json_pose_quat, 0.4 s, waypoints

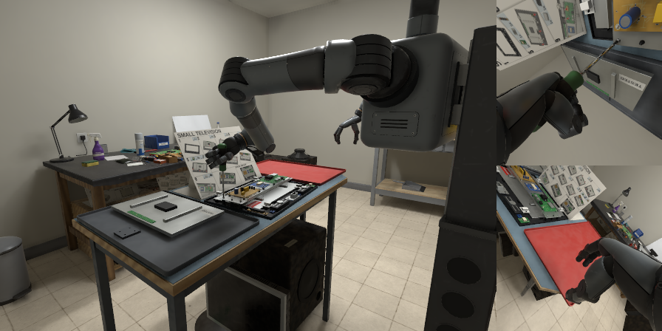R 469 -516 184, 0 0 -100, 84 54 0, 63, tips 16 7 123, 27 86 125, 6 86 125, -16 86 121. L 577 271 170, -30 93 -22, -90 -20 39, 0, tips 23 -35 94, 25 -41 68, 6 -39 65, -13 -35 59. Base. Camera -165 803 370, 70 -68 -22, -70 -72 -1
{"right": {"position": [0.469, -0.516, 0.184], "rotation": [0.000, 0.477, 0.879, 0.001], "gripper": 0.063, "thumb": [0.016, 0.007, 0.123], "index": [0.027, 0.086, 0.125], "middle": [0.006, 0.086, 0.125], "ring": [-0.016, 0.086, 0.121]}, "left": {"position": [0.577, 0.271, 0.170], "rotation": [0.256, -0.525, 0.579, 0.569], "gripper": 0.000, "thumb": [0.023, -0.035, 0.094], "index": [0.025, -0.041, 0.068], "middle": [0.006, -0.039, 0.065], "ring": [-0.013, -0.035, 0.059]}, "base": [0.000, 0.000, 0.000]}

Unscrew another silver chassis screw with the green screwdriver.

{"right": {"gripper": 0.062, "thumb": [0.017, 0.008, 0.123], "index": [0.027, 0.085, 0.125], "middle": [0.006, 0.087, 0.125]}, "left": {"position": [0.580, 0.272, 0.175], "rotation": [0.271, -0.513, 0.588, 0.563], "thumb": [0.023, -0.036, 0.094], "index": [0.024, -0.041, 0.066], "middle": [0.006, -0.041, 0.060], "ring": [-0.013, -0.034, 0.056]}}
